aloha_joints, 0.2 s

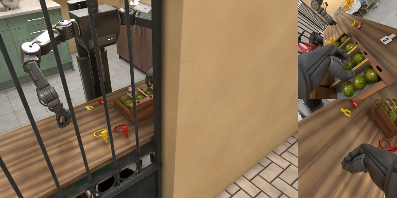R joints 88 59 -108 61 112 -72 -93, 521 -470 58, 0 -42 -91, 1 91 -42, 0, tips 13 35 104, 20 42 105, 5 41 105, -9 34 51, -18 34 46. L joints 85 34 -98 80 118 -55 -56, 546 76 103, 0 1 -100, 0 100 1, 27, tips 13 -19 104, 20 -59 105, 5 -59 105, -8 -34 55, -18 -33 50. Torso joints 685. Base. Camera 1519 -639 841, -67 47 -57, 59 80 -3
[1.488, 0.600, -1.707, 1.402, 2.065, -0.956, -0.982, 0.33, 0.013, -0.019, 0.104, 0.020, -0.059, 0.105, 0.005, -0.059, 0.105, -0.008, -0.034, 0.055, -0.018, -0.033, 0.050, 1.530, 1.028, -1.890, 1.065, 1.953, -1.251, -1.621, 0.00, 0.013, 0.035, 0.104, 0.020, 0.042, 0.105, 0.005, 0.041, 0.105, -0.009, 0.034, 0.051, -0.018, 0.034, 0.046, 0.685, 0.000, 0.000, 0.000]

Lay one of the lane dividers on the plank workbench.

[1.484, 0.599, -1.709, 1.403, 2.059, -0.951, -0.982, 0.34, 0.013, -0.019, 0.104, 0.020, -0.060, 0.105, 0.005, -0.059, 0.105, -0.008, -0.034, 0.055, -0.018, -0.033, 0.049, 1.520, 1.026, -1.889, 1.062, 1.951, -1.241, -1.624, 0.00, 0.013, 0.039, 0.103, 0.019, 0.040, 0.104, 0.005, 0.039, 0.103, -0.009, 0.035, 0.051, -0.018, 0.034, 0.046, 0.685, 0.000, 0.000, 0.000]
